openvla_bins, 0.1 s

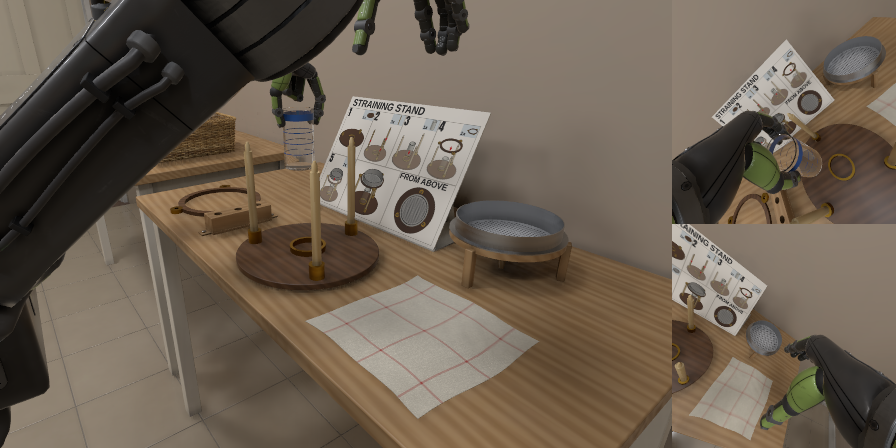R 75 -212 520, 1 93 37, 82 -22 53, 96, tips 15 -12 123, 21 106 124, 4 106 125, -13 107 122, -28 104 102. L -71 -197 824, 1 92 38, -84 21 -50, 51, tips 15 -13 124, 24 -79 125, 7 -79 125, -10 -42 56, -22 -42 51. Base. Camera 395, -1 -93 -38

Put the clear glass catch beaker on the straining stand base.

128 128 128 128 128 128 255 128 128 128 128 128 128 128 128 128 128 128 128 128 128 128 131 139 124 128 128 128 96 128 128 128 128 128 128 128 128 128 128 128 128 128 128 128 128 128 128
